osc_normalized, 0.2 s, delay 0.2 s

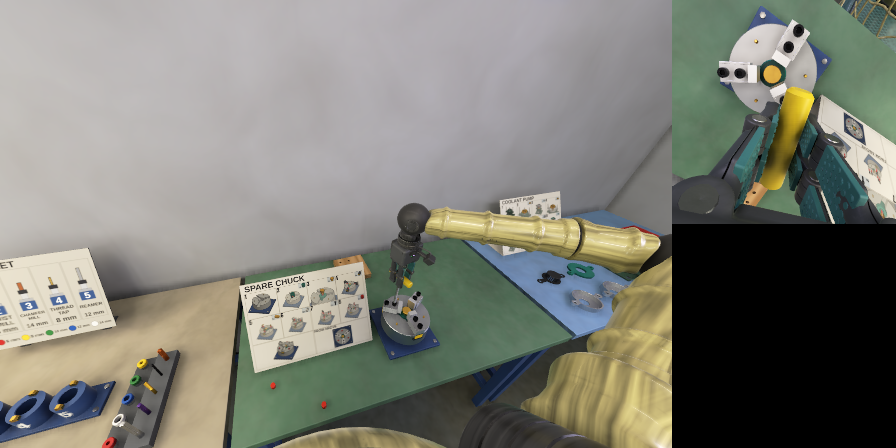R 518 -434 268, -1 1 -100, -15 99 1, 20. Base. Camera 132 -36 835, 76 -33 -57, -40 -92 0

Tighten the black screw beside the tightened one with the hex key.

[-0.005, -0.003, -0.019, 0.000, 0.000, 0.000, 1.00, 0.000, 0.000, 0.000]
